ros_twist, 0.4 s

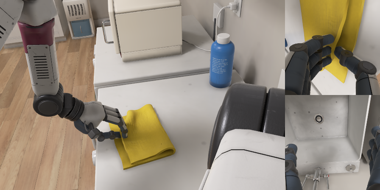R 508 22 546, 0 0 -100, 0 100 0, 126, tips 0 -75 145, 23 74 147, 0 74 147, -23 74 147. L 375 542 340, 65 14 -75, -73 -15 -67, 3, tips 0 12 145, 23 -7 146, 0 -9 147, -23 -7 146. Camera 430 -74 901, 3 81 -58, 99 -11 -9

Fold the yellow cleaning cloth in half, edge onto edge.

right_twist: {linear: {x: 0.000, y: 0.000, z: 0.000}, angular: {x: 0.00, y: 0.00, z: 0.00}}
right_gripper: {position: 0.126}
right_thumb: {thumb_x: 0.000, thumb_y: 0.000, thumb_z: 0.000}
right_index: {index_x: 0.000, index_y: 0.000, index_z: 0.000}
right_middle: {middle_x: 0.000, middle_y: 0.000, middle_z: 0.000}
right_ring: {ring_x: 0.000, ring_y: 0.000, ring_z: 0.000}
left_twist: {linear: {x: 0.057, y: 0.007, z: 0.013}, angular: {x: -0.10, y: 0.35, z: -0.02}}
left_gripper: {position: 0.000}
left_thumb: {thumb_x: 0.000, thumb_y: 0.000, thumb_z: 0.000}
left_index: {index_x: 0.000, index_y: 0.000, index_z: 0.000}
left_middle: {middle_x: 0.000, middle_y: 0.000, middle_z: 0.000}
left_ring: {ring_x: 0.000, ring_y: 0.000, ring_z: 0.000}
